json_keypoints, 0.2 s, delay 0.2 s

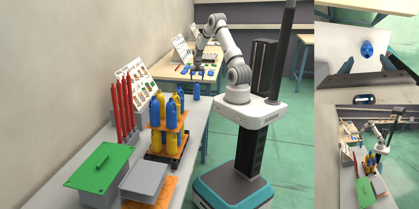R -82 -542 194, 0 0 -100, -78 63 0, 80. Base. Camera 1151 886 868, -45 -78 -43, -85 52 -5
{"arm": {"points": [-81.6, -542.5, 313.8, -42.6, -573.6, 193.7, -120.5, -510.8, 193.9]}, "base": [0.0, 0.0, 0.000]}

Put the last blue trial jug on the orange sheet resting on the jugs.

{"arm": {"points": [-82.8, -542.2, 286.2, -45.0, -574.9, 166.1, -120.4, -509.0, 166.2]}, "base": [0.0, -0.1, 0.000]}
